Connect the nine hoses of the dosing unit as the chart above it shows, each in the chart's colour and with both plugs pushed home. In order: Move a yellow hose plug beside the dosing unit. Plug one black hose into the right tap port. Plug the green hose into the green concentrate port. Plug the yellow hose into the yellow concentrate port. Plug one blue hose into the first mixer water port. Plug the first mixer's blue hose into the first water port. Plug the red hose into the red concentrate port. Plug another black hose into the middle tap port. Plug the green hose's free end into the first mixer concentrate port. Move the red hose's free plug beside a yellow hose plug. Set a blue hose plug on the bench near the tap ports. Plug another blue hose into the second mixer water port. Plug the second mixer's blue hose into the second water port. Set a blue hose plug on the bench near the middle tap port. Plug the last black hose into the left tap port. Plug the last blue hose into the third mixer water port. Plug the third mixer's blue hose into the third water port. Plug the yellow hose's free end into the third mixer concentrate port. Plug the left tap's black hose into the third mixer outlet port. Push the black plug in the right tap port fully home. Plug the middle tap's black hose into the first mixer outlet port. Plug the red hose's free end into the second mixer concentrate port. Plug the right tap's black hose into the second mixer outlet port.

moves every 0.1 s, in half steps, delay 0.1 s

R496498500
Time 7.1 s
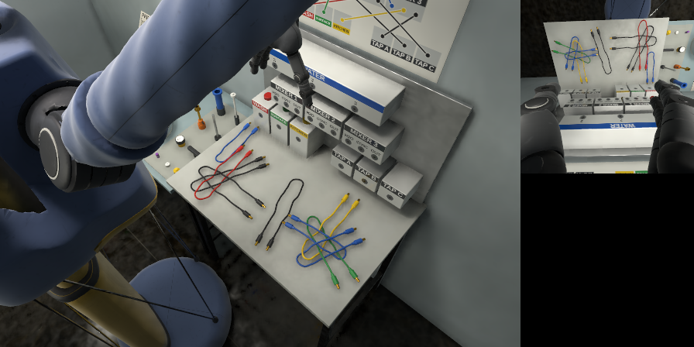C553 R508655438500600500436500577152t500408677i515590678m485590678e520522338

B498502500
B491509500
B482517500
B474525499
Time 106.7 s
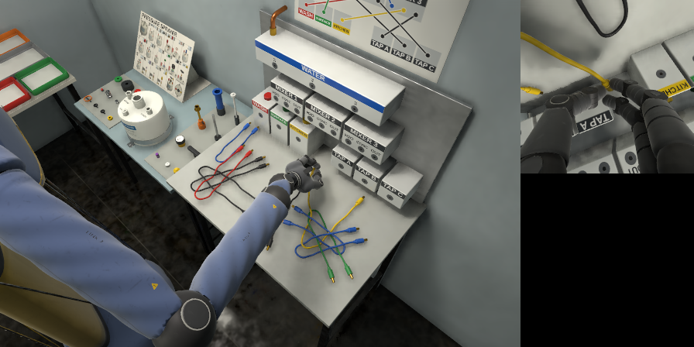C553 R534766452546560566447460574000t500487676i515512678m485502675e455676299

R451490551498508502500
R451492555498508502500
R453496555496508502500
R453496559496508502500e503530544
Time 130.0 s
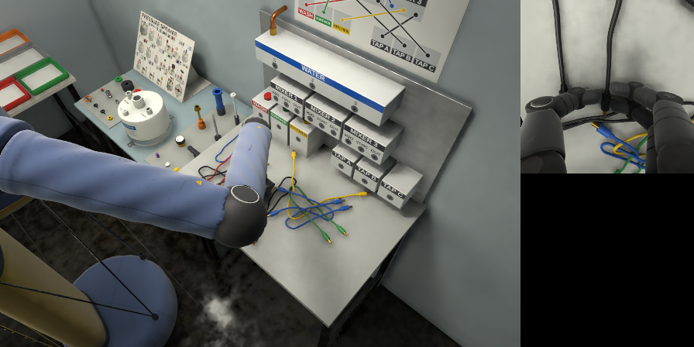C553 R484789435506600494568500573011t500480659i515512660m485516660e480656343

Ri500495500
R498500500i500495500
Rt500502500i500499500m500499500
Rt500504499i500499499m500498499
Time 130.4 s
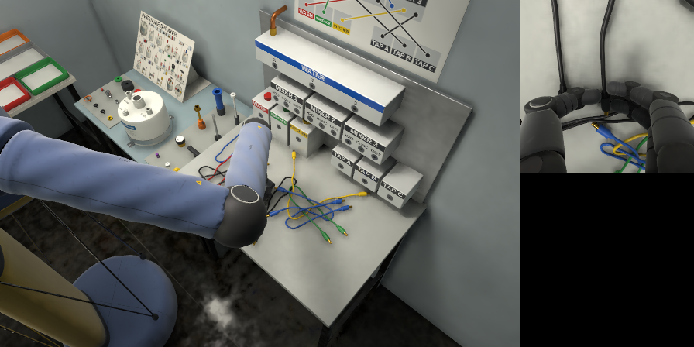C553 R484790435506600494569500573010t500479659i515507660m485516660e480656343

Rt500505498i500499499m500497499
Rt500505498i500498499
hold
hold
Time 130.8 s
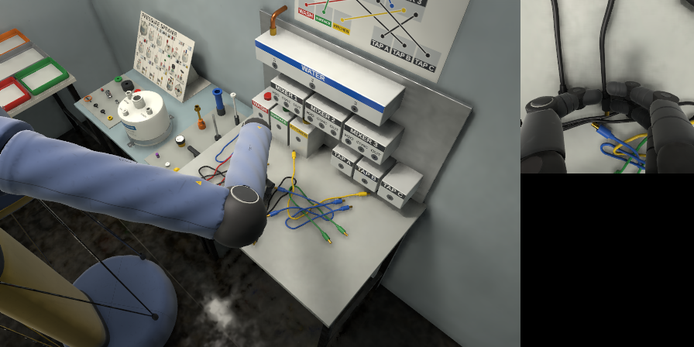C553 R484790435506600494569500573008t500481658i515508660m485516660e480656343

hold
hold
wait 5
R498494500t500505498i500497499m500496498
R498490500t500508496i500494497m500493497
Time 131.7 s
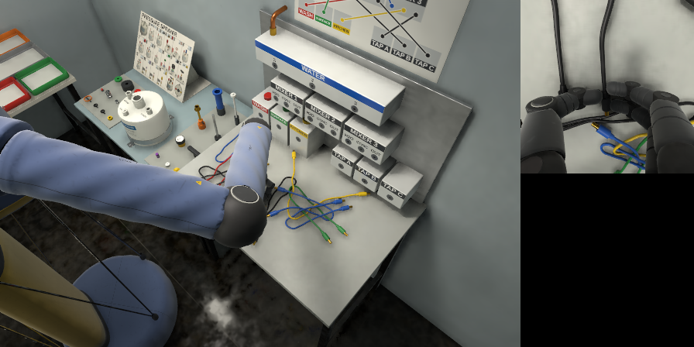C553 R484790435506600494569500573008t500481658i515508660m485516660e480656343

R498486500t500510495i500492496m500492496
R496482498t500508496i500493497m500493497
R494476500m500493497
R494472500
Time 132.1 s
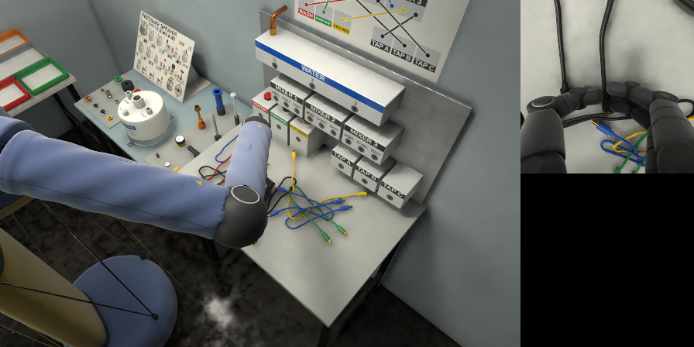C553 R484788435506600494569500573007t500482658i515508660m485515660e481655342

R496472502t500508496
R498472502
R496472504
R494472504
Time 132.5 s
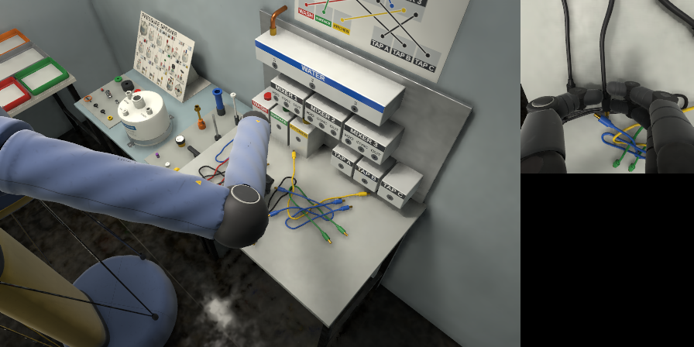C553 R484782435506600494568500573007t500482658i515508660m485515660e481653341

R494472504
R494472504
R494472506
R494472508e506486504
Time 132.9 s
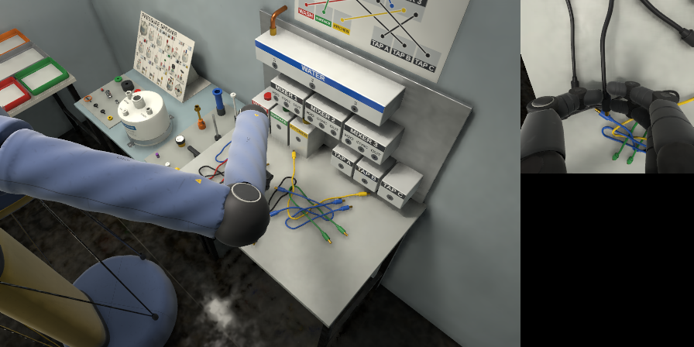C553 R483777436506600494568500573007t500482658i515508660m485515660e482651341

R494472506
R494474504e508476506
R494476504e508472508
R494478504e508474508
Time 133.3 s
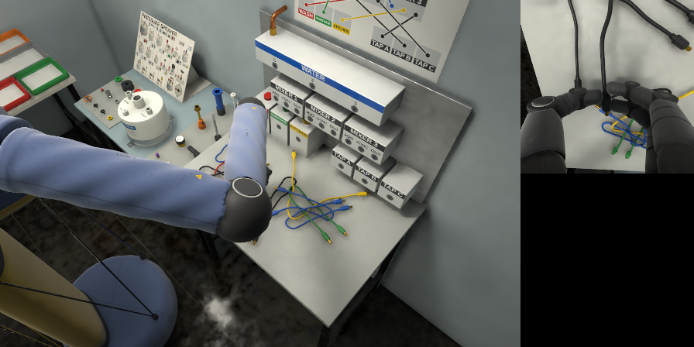C553 R482772437506600494568500573007t500482658i515508660m485515660e483647342

R494484504
R494488502
hold
R498494500
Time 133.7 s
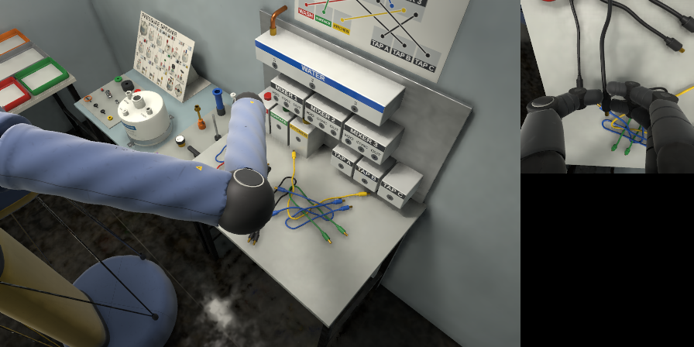C553 R481769438506600494568500573007t500482658i515508660m485515660e484644343

hold
hold
hold
hold
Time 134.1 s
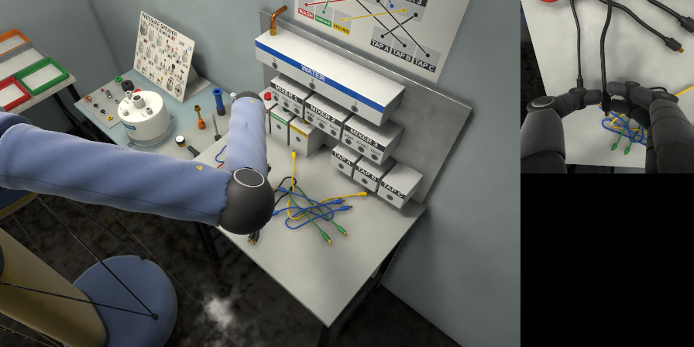C553 R481768438506600494568500573007t500482658i515508660m485515660e484643343

hold
hold
hold
hold
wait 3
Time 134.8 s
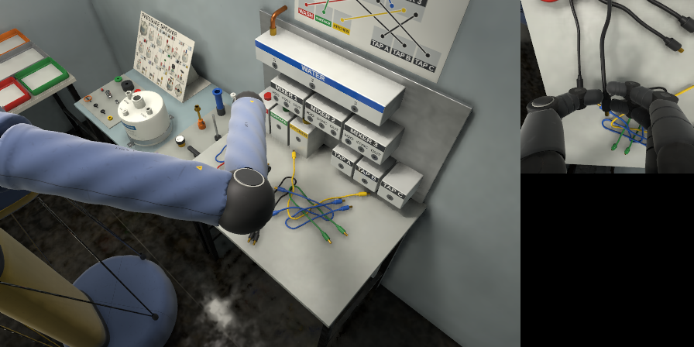C553 R481768438506600494568500573007t500482658i515508660m485515660e484643343

R494490504500498498500e504490506
R492482508500494498500e508478514
R488472512498492498500e510466522
R484466514498490498500e513456528
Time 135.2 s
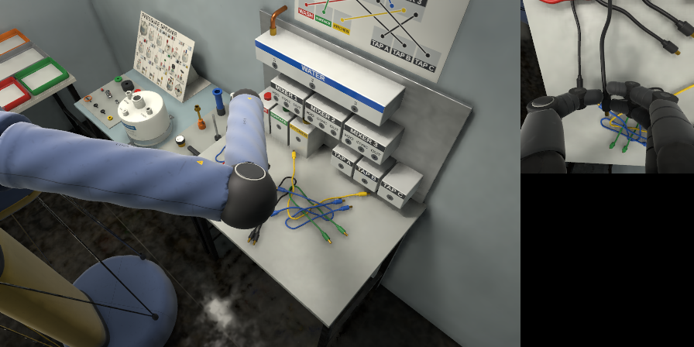C553 R481767439507600494566500575007t500482658i515508660m485515660e485641345

R482458518496486496500e515446536
R478452522496482496500e515442542
R478446524496482496500t500509496i500493496m500492496e513438544
R476448524496482496500t500508496e511438546
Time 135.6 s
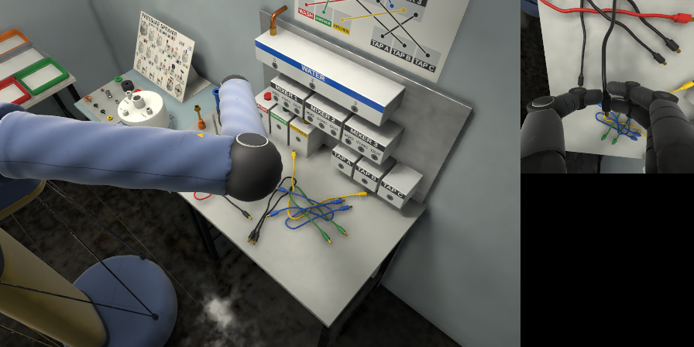C553 R477758443511599493558500582007t500482658i515508661m485515660e488630352

R478448524496482496500t500509496e509436544
R478450522496482496500e505434548
R478448520496480494500t500508496e503436546
R478450518496480494500e501446540
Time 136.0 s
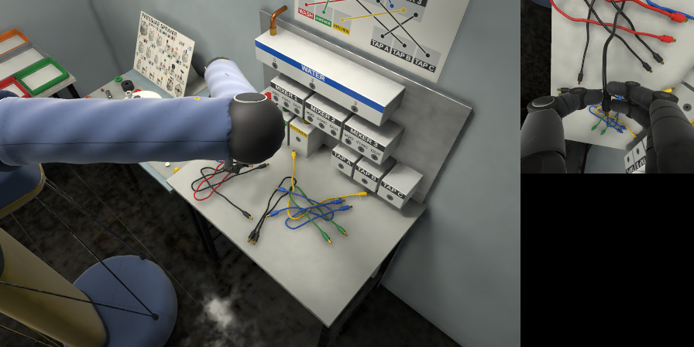C553 R473747448515599492546500589006t500483658i515508661m485515660e490616362

R480450518496480492500
R482444520496478492500e499448536
R482444518496478492500e495434540
R486442516496478490500t500509496i500492496
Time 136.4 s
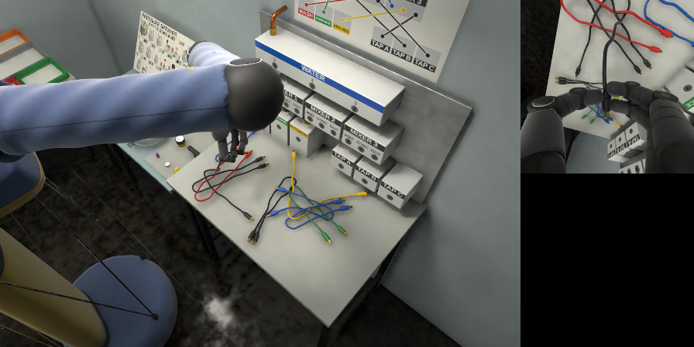C553 R470736452522597493532500595006t500483658i515508661m485515660e490604370

R486446512496476490500t500510495i500491495m500491496e494456522
R490440516496474488500t500511494m500490495e493438528
R488444514496474486500i500490494m500489495e487428538
R486444516498474486500e487436530
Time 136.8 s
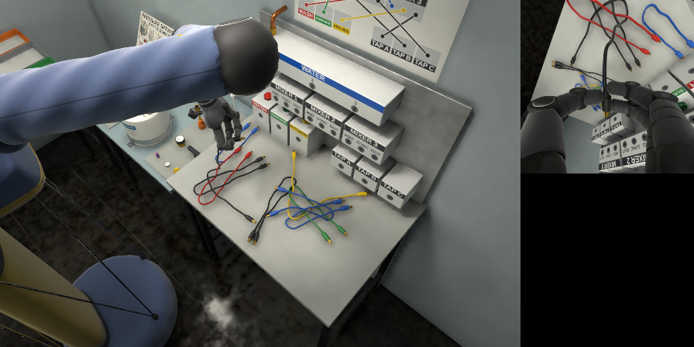C553 R468725455531595496514500599006t500483658i515508661m485515660e488591378

R486440516498474486500
R486442514498474486500
R486444514500472486500
R488444516502472486500e492466496
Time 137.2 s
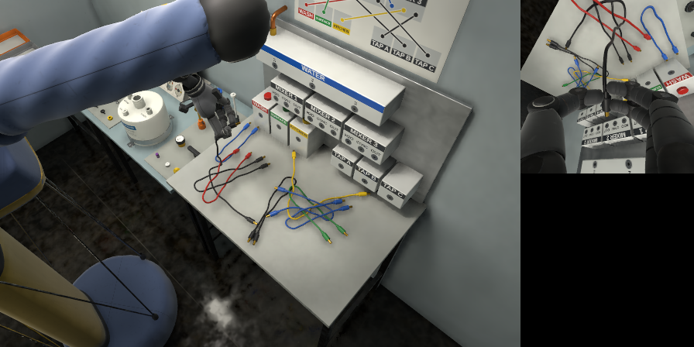C553 R466714458541591502494500600006t500483658i515508661m485515661e486579384

R488450512502476488500
R490458510502482490500e488458500
R492468506500486492500e488454504
R492478506500490494500e490464502
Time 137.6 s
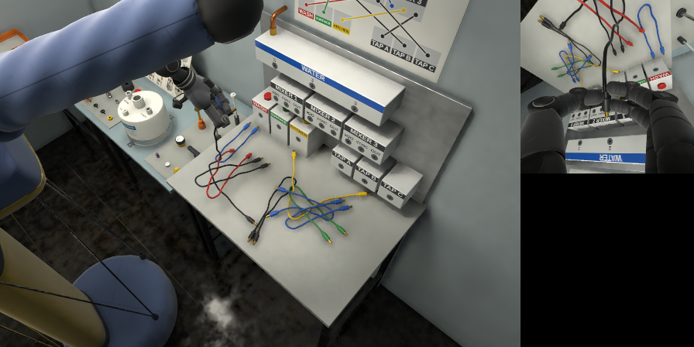C553 R465704461548587511478500598006t500483658i515508661m485515661e483571384

R494488502
R496494500500498500500
hold
hold
